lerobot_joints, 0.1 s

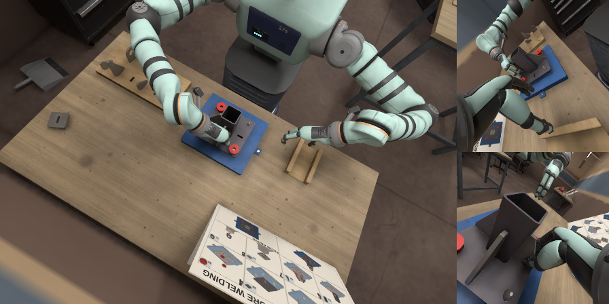R joints 101 39 -72 76 -78 77 122, 534 35 68, -20 3 -98, -3 100 3, 0, tips 12 33 104, 17 45 106, 3 46 105. L joints 44 85 -6 121 138 -89 4, 436 252 118, 0 0 -100, -34 94 0, 70, tips 13 2 105, 18 -81 106, 3 -81 105. Torso joints 142. Base. Camera 771 111 690, -32 -5 -95, -49 87 12
{"right_j1.pos": 101.2, "right_j2.pos": 39.0, "right_j3.pos": -72.1, "right_j4.pos": 76.4, "right_j5.pos": -78.2, "right_j6.pos": 76.6, "right_j7.pos": 122.1, "right_grip.pos": 0, "right_thumb_x.pos": 11.6, "right_thumb_y.pos": 32.7, "right_thumb_z.pos": 104.0, "right_index_x.pos": 16.7, "right_index_y.pos": 45.3, "right_index_z.pos": 105.5, "right_middle_x.pos": 2.6, "right_middle_y.pos": 45.8, "right_middle_z.pos": 105.0, "left_j1.pos": 43.6, "left_j2.pos": 85.0, "left_j3.pos": -5.8, "left_j4.pos": 121.5, "left_j5.pos": 138.3, "left_j6.pos": -89.0, "left_j7.pos": 3.7, "left_grip.pos": 87, "left_thumb_x.pos": 12.7, "left_thumb_y.pos": 1.8, "left_thumb_z.pos": 104.5, "left_index_x.pos": 17.7, "left_index_y.pos": -80.9, "left_index_z.pos": 105.6, "left_middle_x.pos": 3.2, "left_middle_y.pos": -80.8, "left_middle_z.pos": 105.4, "t1.pos": 141.8, "forward.pos": 0.0, "left.pos": 0.0, "turn_left.pos": 0.0}

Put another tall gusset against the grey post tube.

{"right_j1.pos": 101.0, "right_j2.pos": 38.8, "right_j3.pos": -72.2, "right_j4.pos": 76.1, "right_j5.pos": -78.2, "right_j6.pos": 76.6, "right_j7.pos": 121.8, "right_grip.pos": 0, "right_thumb_x.pos": 13.7, "right_thumb_y.pos": 54.7, "right_thumb_z.pos": 94.0, "right_index_x.pos": 16.4, "right_index_y.pos": 27.7, "right_index_z.pos": 97.3, "right_middle_x.pos": 4.0, "right_middle_y.pos": 37.8, "right_middle_z.pos": 100.6, "left_j1.pos": 43.7, "left_j2.pos": 85.0, "left_j3.pos": -5.9, "left_j4.pos": 121.4, "left_j5.pos": 138.3, "left_j6.pos": -89.1, "left_j7.pos": 3.7, "left_grip.pos": 87, "left_thumb_x.pos": 12.6, "left_thumb_y.pos": 1.8, "left_thumb_z.pos": 104.5, "left_index_x.pos": 17.7, "left_index_y.pos": -80.7, "left_index_z.pos": 105.7, "left_middle_x.pos": 3.2, "left_middle_y.pos": -80.6, "left_middle_z.pos": 105.4, "t1.pos": 141.8, "forward.pos": 0.0, "left.pos": 0.0, "turn_left.pos": 0.0}
